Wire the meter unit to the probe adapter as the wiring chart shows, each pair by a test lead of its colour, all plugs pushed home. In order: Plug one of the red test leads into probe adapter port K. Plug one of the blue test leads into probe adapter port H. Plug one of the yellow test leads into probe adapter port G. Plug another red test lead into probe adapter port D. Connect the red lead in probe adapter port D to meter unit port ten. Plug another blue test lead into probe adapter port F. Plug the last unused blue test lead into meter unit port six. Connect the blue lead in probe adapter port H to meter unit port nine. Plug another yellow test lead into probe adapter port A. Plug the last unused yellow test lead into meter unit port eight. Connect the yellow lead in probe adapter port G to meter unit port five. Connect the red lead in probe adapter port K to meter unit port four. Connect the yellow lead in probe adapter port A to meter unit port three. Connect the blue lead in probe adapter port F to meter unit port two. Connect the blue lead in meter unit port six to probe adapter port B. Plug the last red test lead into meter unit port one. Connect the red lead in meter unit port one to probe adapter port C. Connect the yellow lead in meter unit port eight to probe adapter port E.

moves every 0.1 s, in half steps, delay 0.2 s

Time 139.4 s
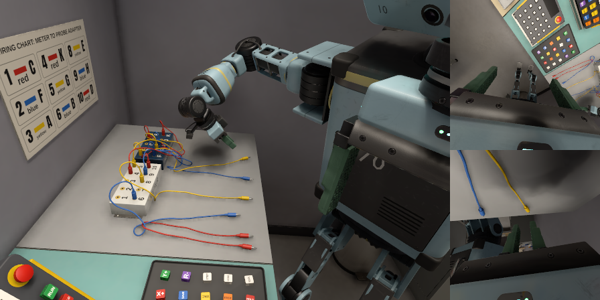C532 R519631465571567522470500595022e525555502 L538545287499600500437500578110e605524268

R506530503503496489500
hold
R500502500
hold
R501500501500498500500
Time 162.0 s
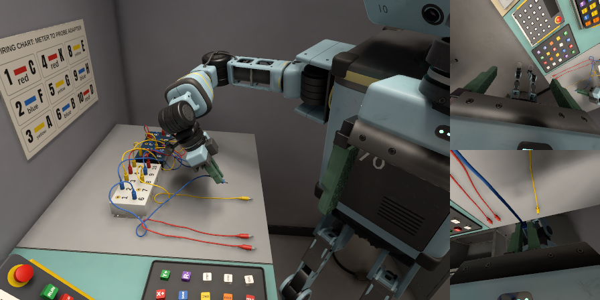C532 R502617405548588497505500600011e502559481 L538545287499600500437500578110e605524268

R411464569505508535500
R409470571503508534500
R408476572503508534500
R406480574506508534500
R406484574506508534500
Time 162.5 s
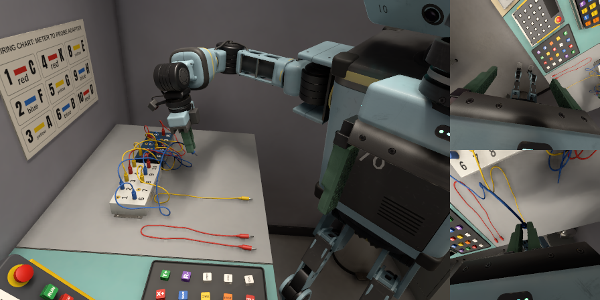C532 R478606424517599498513500599011e511554491 L538545287499600500437500578110e605524268

R405488575506506534500
R405492575506506534500
R405498575506508534500e514502514
R405508575508508535500e513504513
R406518574509508537500e510502510
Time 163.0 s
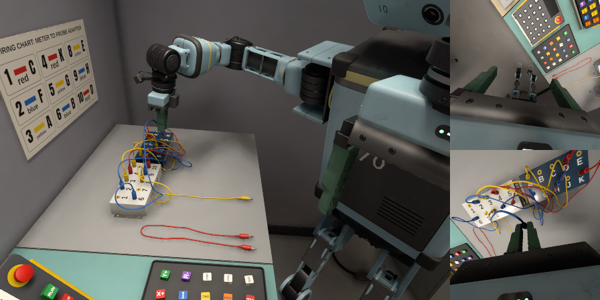C532 R453602444486599503519500598011e516553496 L538545287499600500437500578110e605525268

R415534565509508539500e510500510
R432560553509508537500e507504507
R459576530509506531500
R483580512507504524500
R500572500505504518500
